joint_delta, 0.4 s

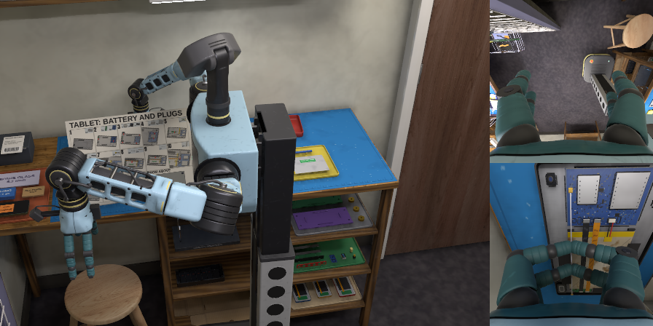R joints 93 95 -127 72 -78 57 61, 290 -654 874, 0 0 -100, -5 100 0, 0, tips 19 -5 108, 19 5 108, -19 5 108, -19 -4 108. L joints -1 121 21 95 124 -104 106, 388 409 1288, 0 0 -100, 0 -100 0, 112, tips 19 66 131, 19 -66 131, -19 -66 131, -19 66 131. Torso joints 783. Base. Camera 177 1414 2227, -11 -80 -59, -99 13 1

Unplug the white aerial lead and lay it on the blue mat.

R462564534531487494470500t500514487i500481479m500481479r500520478 L501497498504498502501500 T502
